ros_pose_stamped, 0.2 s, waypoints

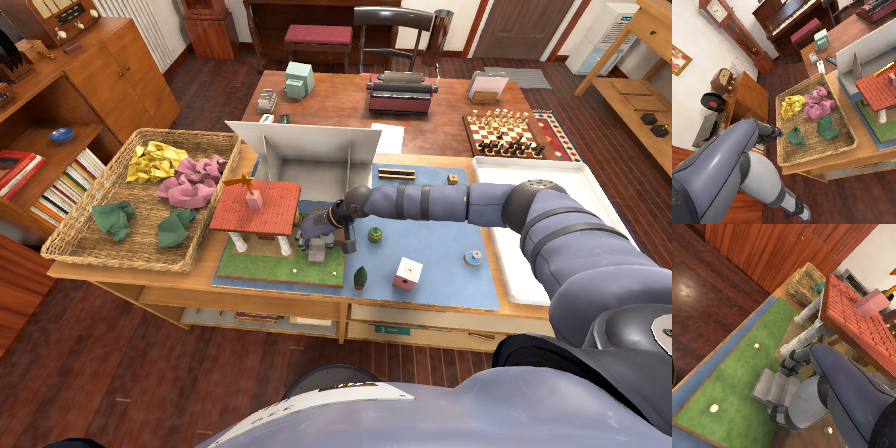R 483 -32 63, 1 1 -100, 27 96 1, 39, tips 15 18 124, 24 72 126, 6 72 125, -10 43 56, -22 42 51. L 398 463 464, 0 0 -100, -100 0 0, 96, tips 15 12 123, 21 -106 124, 4 -106 125, -13 -107 122, -28 -104 102. Base. Head -11 56. Camera 120 -14 713, 55 -11 -83, -20 -98 0
right_pose: {position: {x: 0.4829, y: -0.0323, z: 0.0629}, orientation: {x: 0.139, y: 0.990, z: 0.006, w: 0.002}}
right_gripper: {position: 0.0390}
right_thumb: {thumb_x: 0.0152, thumb_y: 0.0178, thumb_z: 0.1241}
right_index: {index_x: 0.0236, index_y: 0.0719, index_z: 0.1257}
right_middle: {middle_x: 0.0062, middle_y: 0.0718, middle_z: 0.1252}
right_ring: {ring_x: -0.0098, ring_y: 0.0428, ring_z: 0.0560}
right_little: {little_x: -0.0218, little_y: 0.0419, little_z: 0.0510}
left_pose: {position: {x: 0.3977, y: 0.4628, z: 0.4641}, orientation: {x: 0.707, y: -0.707, z: 0.000, w: 0.000}}
left_gripper: {position: 0.0960}
left_thumb: {thumb_x: 0.0150, thumb_y: 0.0120, thumb_z: 0.1231}
left_index: {index_x: 0.0211, index_y: -0.1056, index_z: 0.1242}
left_middle: {middle_x: 0.0040, middle_y: -0.1062, middle_z: 0.1253}
left_ring: {ring_x: -0.0126, ring_y: -0.1069, ring_z: 0.1215}
left_little: {little_x: -0.0281, little_y: -0.1044, little_z: 0.1022}
base: {forward: 0.0000, left: 0.0000, turn_left: 0.000}
head: {pan: -0.200, tilt: 0.979}

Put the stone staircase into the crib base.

right_pose: {position: {x: 0.4830, y: -0.0322, z: 0.0607}, orientation: {x: 0.143, y: 0.990, z: 0.006, w: -0.002}}
right_gripper: {position: 0.0247}
right_thumb: {thumb_x: 0.0159, thumb_y: 0.0325, thumb_z: 0.1216}
right_index: {index_x: 0.0228, index_y: 0.0646, index_z: 0.1244}
right_middle: {middle_x: 0.0056, middle_y: 0.0645, middle_z: 0.1231}
right_ring: {ring_x: -0.0099, ring_y: 0.0423, ring_z: 0.0565}
right_little: {little_x: -0.0212, little_y: 0.0410, little_z: 0.0516}
left_pose: {position: {x: 0.3977, y: 0.4622, z: 0.4646}, orientation: {x: 0.707, y: -0.707, z: 0.000, w: 0.000}}
head: {pan: -0.205, tilt: 0.978}
